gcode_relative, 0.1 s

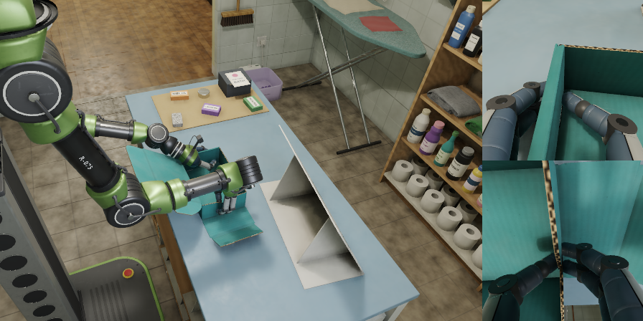R 475 -125 33, -19 -1 -98, 4 -100 0, 0, tips 0 -9 143, 12 5 145, -12 4 145. L 537 102 24, 81 9 -58, 6 -100 -7, 5, tips 0 7 142, 12 -16 147, -12 -15 148. Base. Camera 142 -864 1025, 34 64 -69, 91 -42 6

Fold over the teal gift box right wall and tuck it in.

T1 G91 G1 X0.3 Y-0.1 Z-0.2
T2 G91 G1 X1.9 Y-0.7 Z3.4 A-0.9 B2.0 C0.0 S0.0
T2 M100 (thumb) 0.0 -4.4 -3.4
T2 M100 (index) 0.0 3.1 -2.0
T2 M100 (middle) 0.0 3.2 -2.1
